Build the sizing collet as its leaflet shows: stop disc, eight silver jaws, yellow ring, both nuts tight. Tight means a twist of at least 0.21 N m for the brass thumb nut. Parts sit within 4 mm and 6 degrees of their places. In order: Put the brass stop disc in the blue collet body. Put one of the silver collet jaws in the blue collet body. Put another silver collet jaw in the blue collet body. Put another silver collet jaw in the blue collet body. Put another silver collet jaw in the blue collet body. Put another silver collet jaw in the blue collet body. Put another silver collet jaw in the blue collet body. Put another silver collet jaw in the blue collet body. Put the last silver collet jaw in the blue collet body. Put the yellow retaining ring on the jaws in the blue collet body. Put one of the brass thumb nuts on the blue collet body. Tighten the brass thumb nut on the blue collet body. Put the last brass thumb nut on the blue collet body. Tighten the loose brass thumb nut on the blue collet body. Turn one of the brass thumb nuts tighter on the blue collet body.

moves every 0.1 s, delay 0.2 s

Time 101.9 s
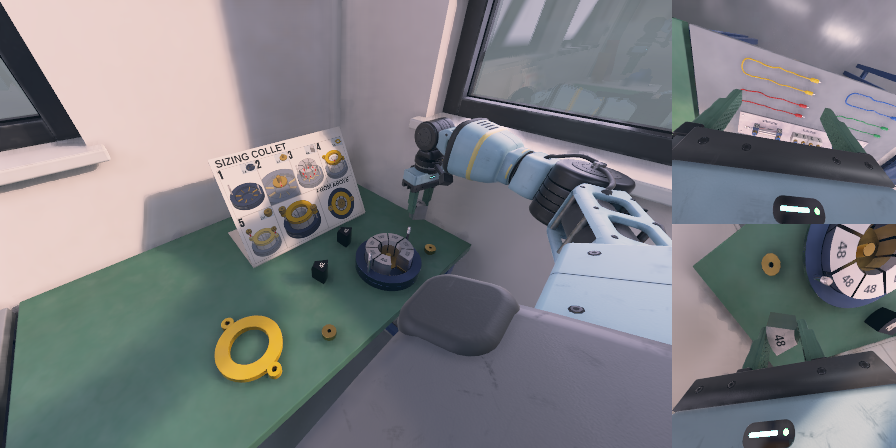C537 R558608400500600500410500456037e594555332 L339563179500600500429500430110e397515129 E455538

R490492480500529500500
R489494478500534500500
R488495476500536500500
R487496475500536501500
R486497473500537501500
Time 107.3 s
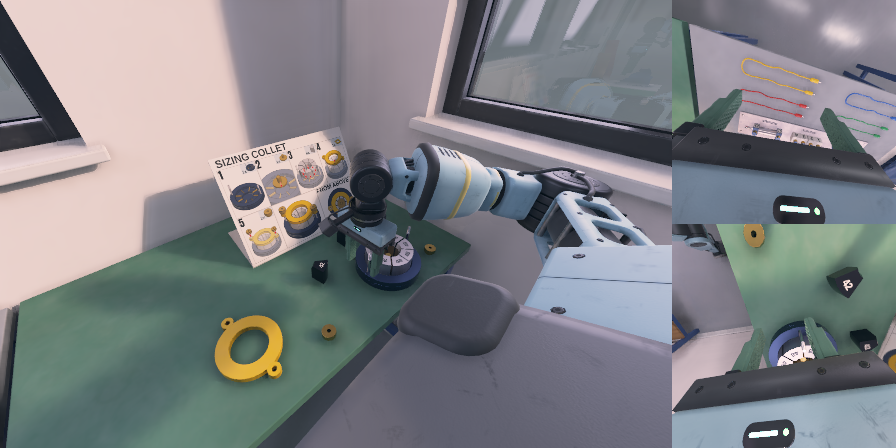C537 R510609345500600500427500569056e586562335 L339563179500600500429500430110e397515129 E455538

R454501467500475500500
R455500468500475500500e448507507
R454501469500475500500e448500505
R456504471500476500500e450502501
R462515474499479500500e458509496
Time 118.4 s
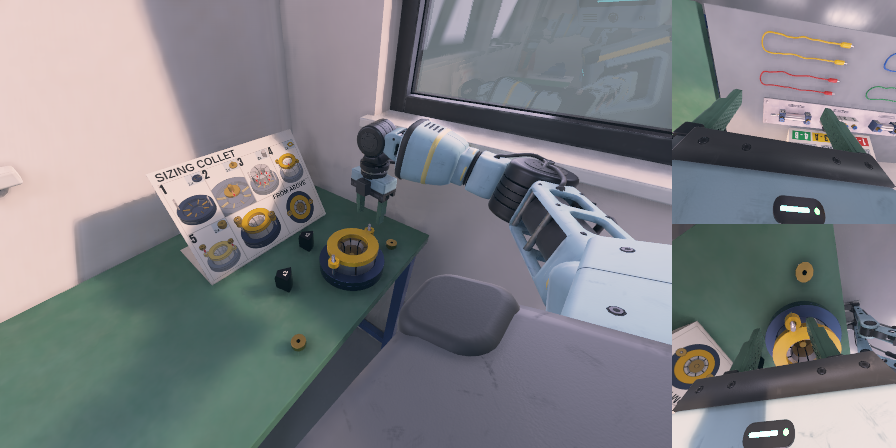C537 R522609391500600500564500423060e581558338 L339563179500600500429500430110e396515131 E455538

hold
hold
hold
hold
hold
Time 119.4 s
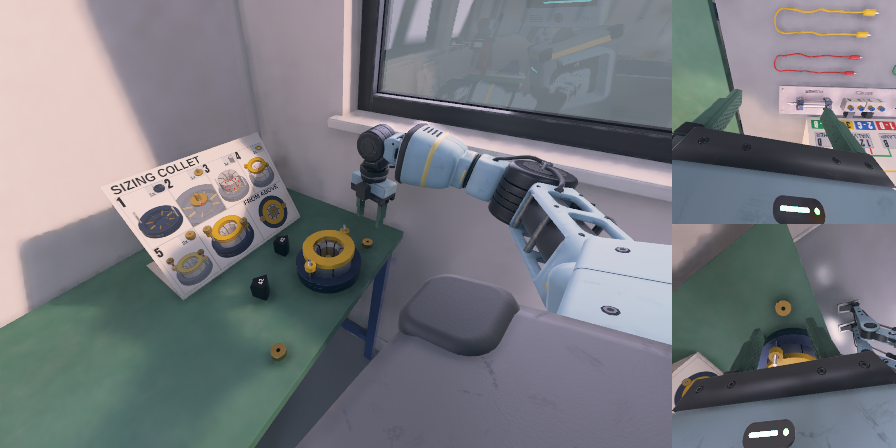C537 R522615392500600500564500423060e579561339 L339563179500600500429500430110e397515129 E455538

R500521501
R500511501
R501504500500501500500
R501500500
hold
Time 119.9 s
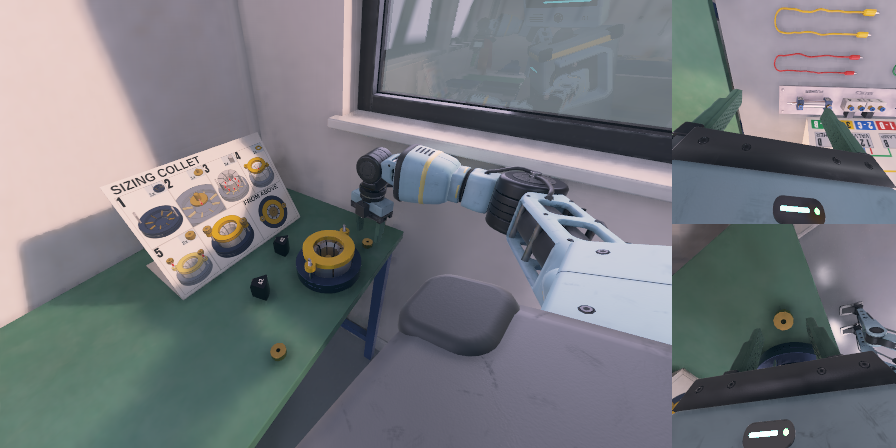C537 R523626392500600500564500423060e578563339 L339563179500600500429500430110e397515129 E455538

hold
R500510501
R500521502
R500524501
R501520500
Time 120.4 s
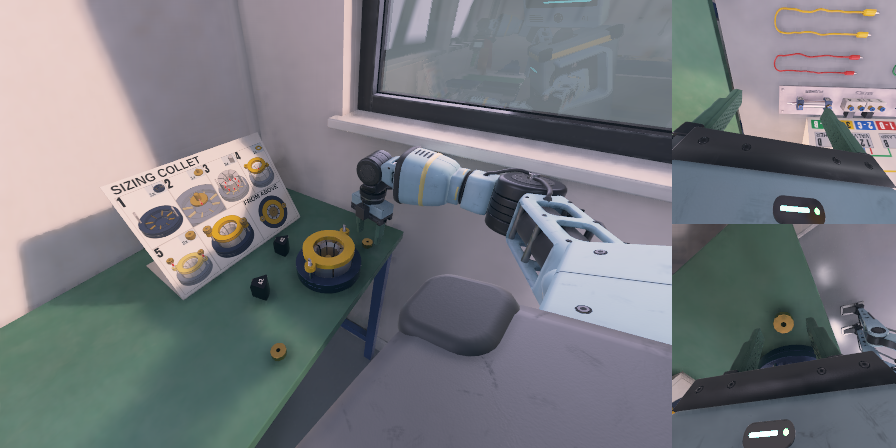C537 R523630392500600500564500423060e577565339 L339563179500600500429500430110e397515129 E455538

R501512500
hold
hold
hold
R500499500500500500460
R500499500500500500460
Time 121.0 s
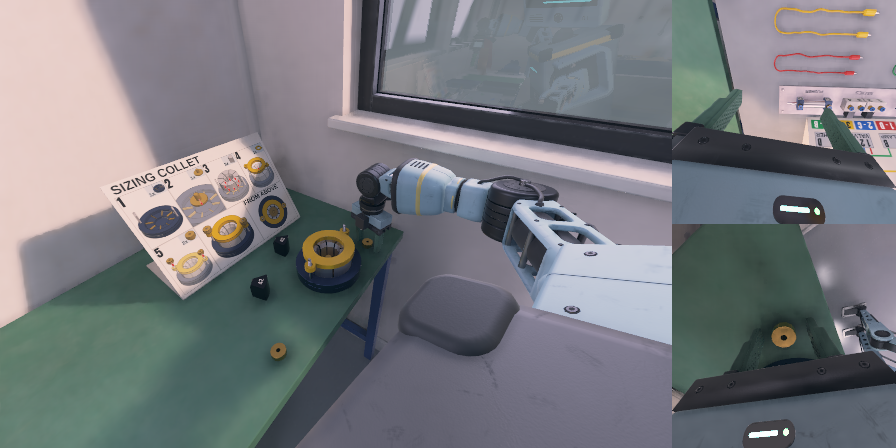C537 R523636392500600500564500423060e577567338 L339563179500600500429500430110e397515129 E455538

R500500500500500500460
R500500500500500500464
hold
hold
R500493500
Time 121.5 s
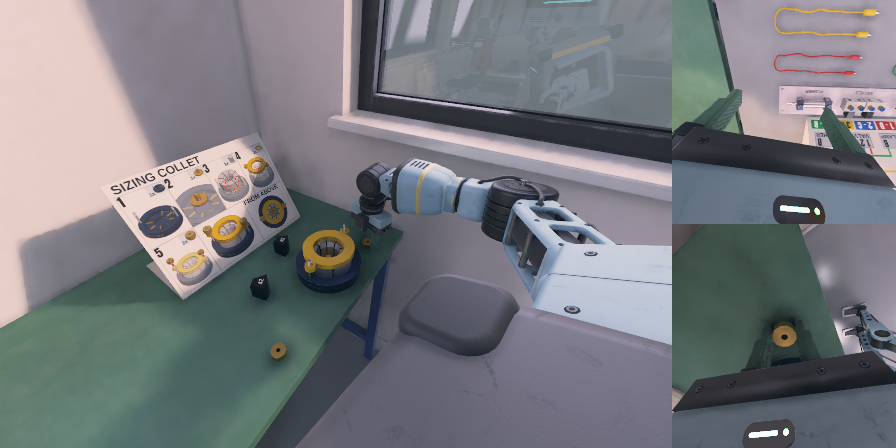C537 R523635392500600500564500423031e577567338 L339563179500600500429500430110e397515129 E455538

R499480500
R498465501
R498455500
R500455500e503483502
R501466500
R501480500
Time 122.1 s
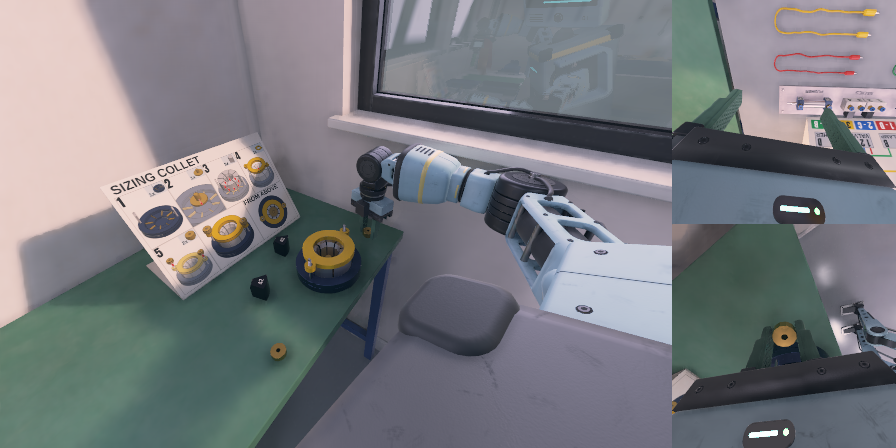C537 R523622392500600500564500423031e578563339 L339563179500600500429500430110e397515129 E455538

R500492500
hold
hold
R495491498
R490483496500499500500
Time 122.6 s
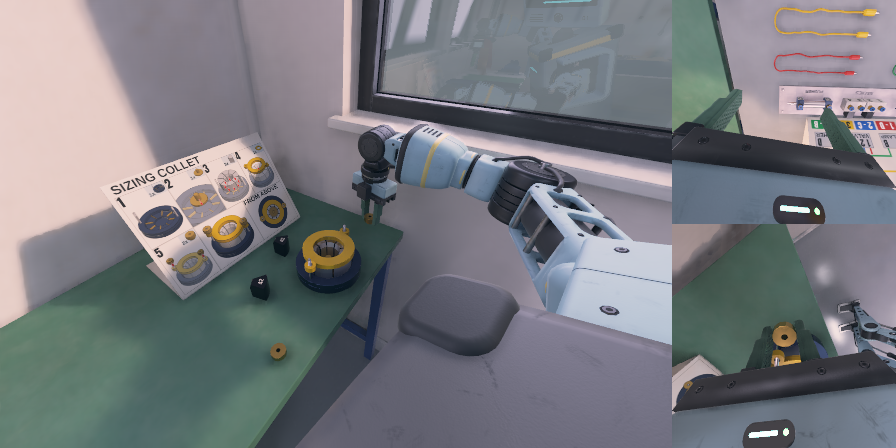C537 R523612392500600500564500423031e579559339 L339563179500600500429500430110e397515129 E455538

R486483495500493500500
R485489495500486500500
R483493496500477500500
R482495496500471500500
R480496495500468500500
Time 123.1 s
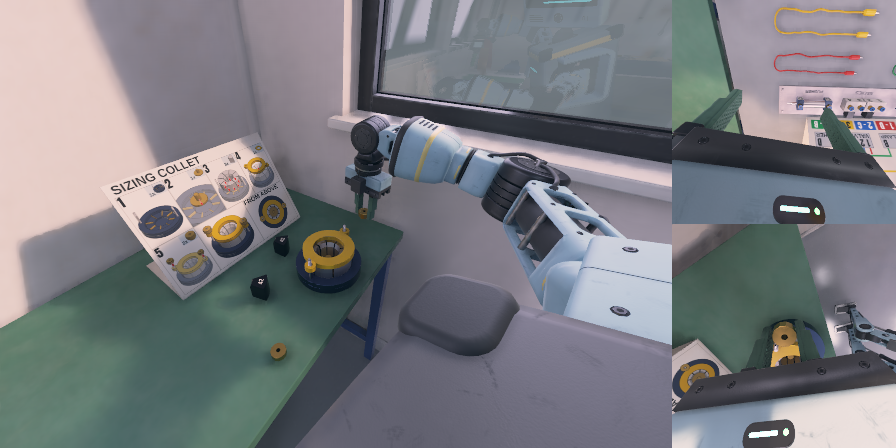C537 R517606390500600500574500433031e574558341 L339563179500600500429500430110e397515129 E455538

R479498495500469501500
R480499495500471500500
R484499495500476500500
R490499496500486500500
hold
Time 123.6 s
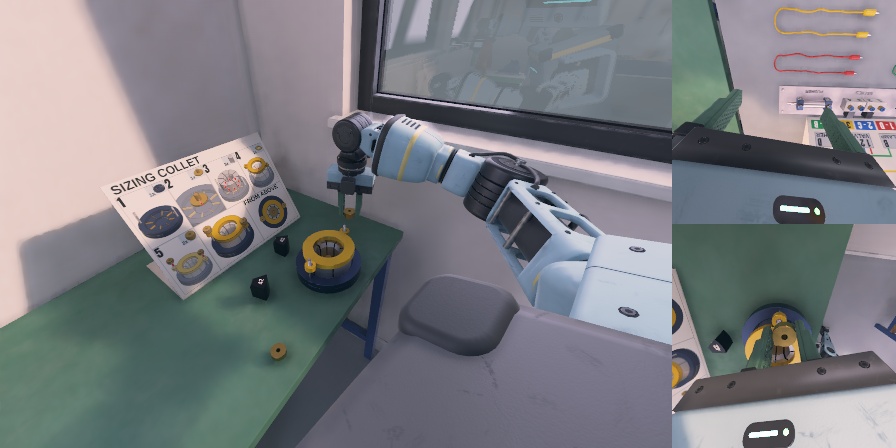C537 R506605388500600500599500483031e567559342 L339563179500600500429500430110e397515129 E455538

R500499500
R501499500500500500500
hold
R500500500
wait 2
R500506500e502498500
R500512500
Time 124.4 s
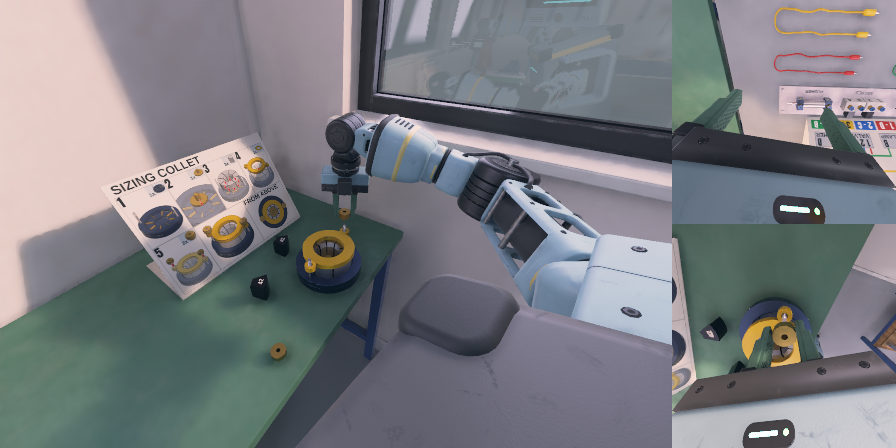C537 R505604387500600500600500491031e567559343 L339563179500600500429500430110e397515129 E455538

R500514500
R500514499
R500513500
R501511501
hold
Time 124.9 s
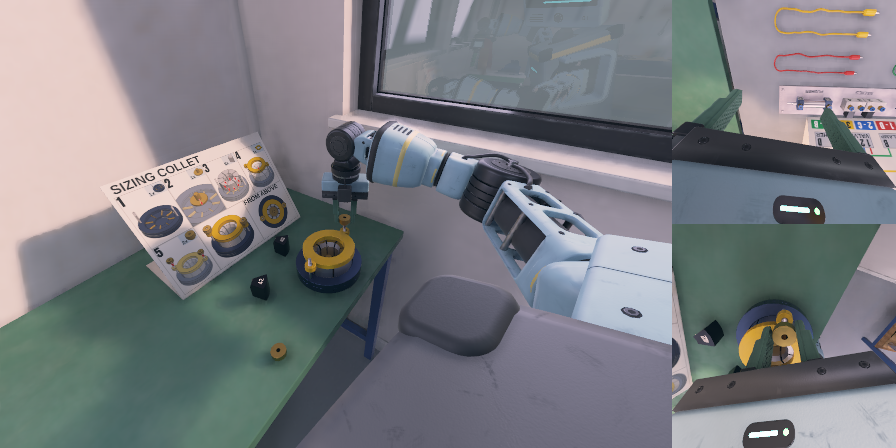C537 R505610387500600500600500491031e567560342 L339563179500600500429500430110e397515129 E455538

R500502500
hold
hold
R500503500
R500506500
R500505500
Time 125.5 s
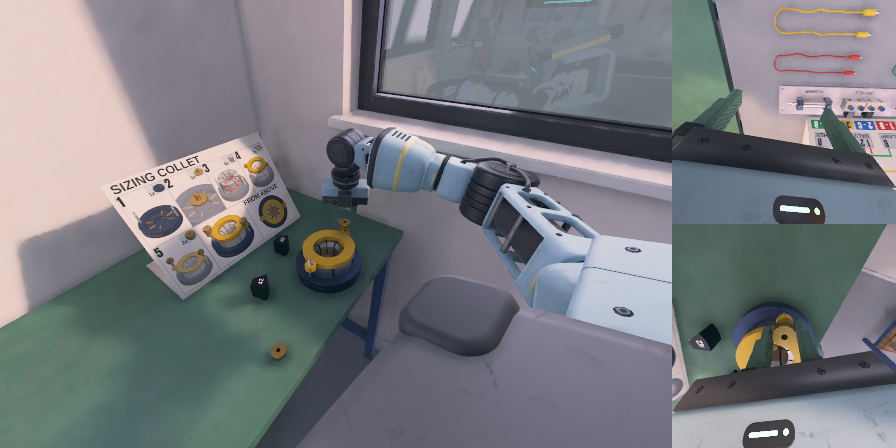C537 R505613387500600500600500491031e567561342 L339563179500600500429500430110e397515129 E455538

R500503500500503500500
R501503499500522500500
R501503499500543500500
R501503499500553500500
R501503499500556500500
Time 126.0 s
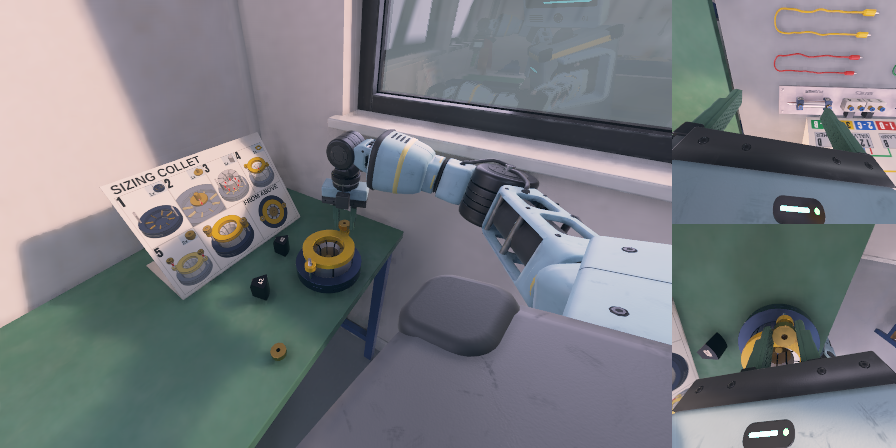C537 R505614387500600500592500460031e567562342 L339563179500600500429500430110e397515129 E455538

R501503499500556500500e502500499
R501503499499556500500
R501503499499556500500
R501503499500555500500
R501503499500555500500
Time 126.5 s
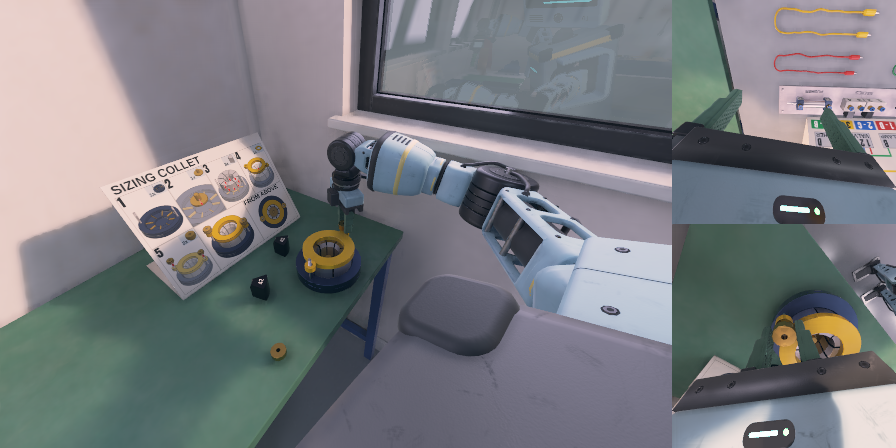C537 R505614387500600500523500403030e568563342 L339563179500600500429500430110e397515129 E455538

R500503499500556500500e501501500
R500503499500556500500
R500503499500556500500
R500503500500555500500
R500503500500556500500
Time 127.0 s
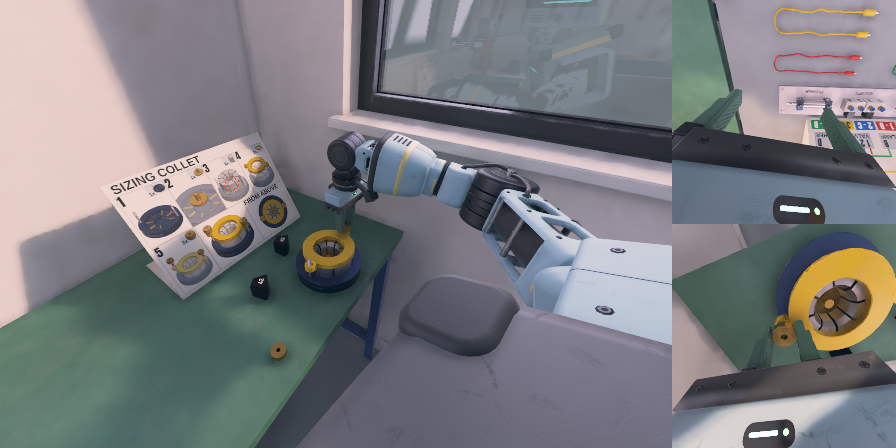C537 R505614387500600500429500429030e568564342 L339563179500600500429500430110e397515129 E455538

R500503500500556501500e500501500
R499503501500555501500
R499503501500556500500
R499503502499556500500
R499502502500556501500
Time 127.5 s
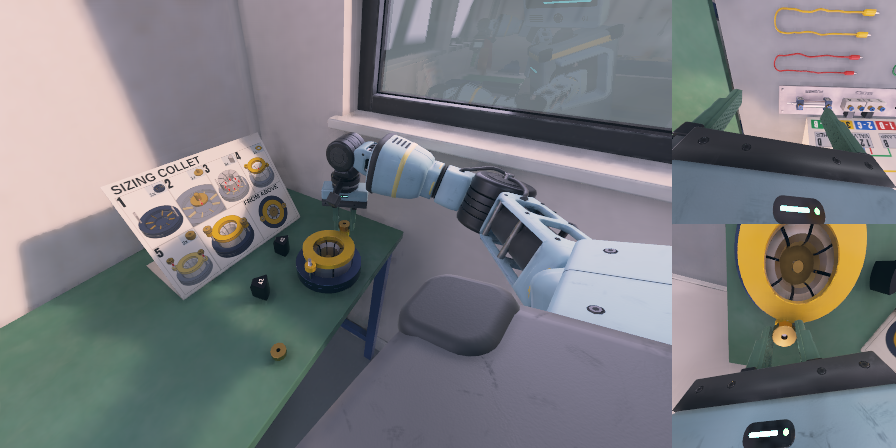C537 R505614387500600500403500523030e567565342 L339563179500600500429500430110e397515129 E455538

R500502502500556500500e500501500
R500502502500556500500
R500502503500556500500
R500502502500555500500
R500502502500552500500
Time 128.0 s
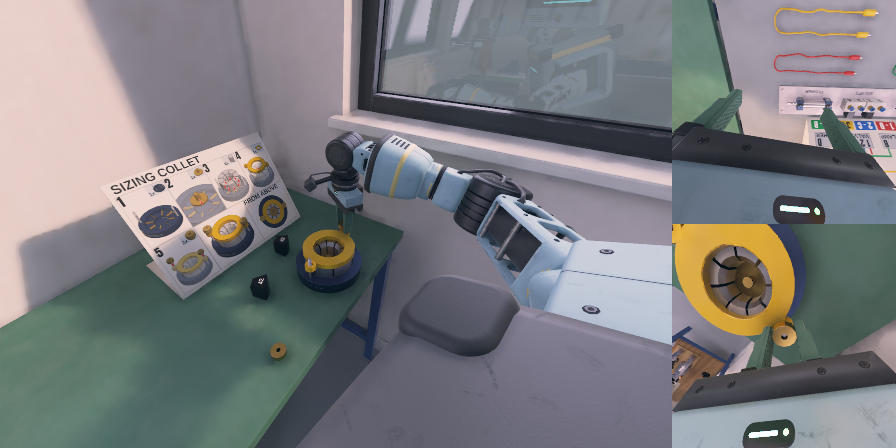C537 R504614387500600500479500598030e566567341 L339563179500600500429500430110e397515129 E455538

R500502501500533500500
hold
hold
hold
R500502501500500500514
